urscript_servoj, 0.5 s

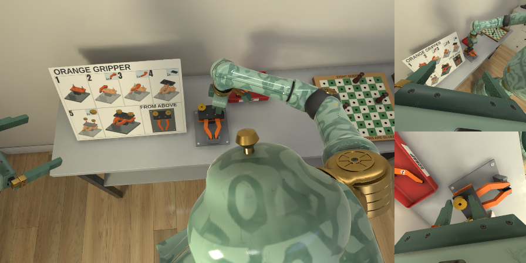R joints 51 37 -59 90 91 -110 31, 477 -224 87, 0 0 -100, -75 66 0, 38. L joints 51 72 -17 113 -86 91 -68, 423 267 466, 27 -77 -57, -96 -24 -13, 110. Torso joints 382. Base. Camera 97 67 993, 34 -17 -93, -47 -88 -1
servoj([0.8853, 0.6385, -1.0339, 1.5758, 1.5962, -1.9194, 0.5405]) # right
rq_move(167) # right
servoj([0.8973, 1.2517, -0.3014, 1.9760, -1.5087, 1.5897, -1.1830]) # left
rq_move(0) # left
set_torso([0.382])
set_base([0.000, 0.000, 0.0000])

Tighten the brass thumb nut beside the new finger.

servoj([0.8732, 0.6289, -1.0126, 1.5727, 1.5902, -1.9385, -0.5913]) # right
set_base([0.000, 0.000, 0.0004])
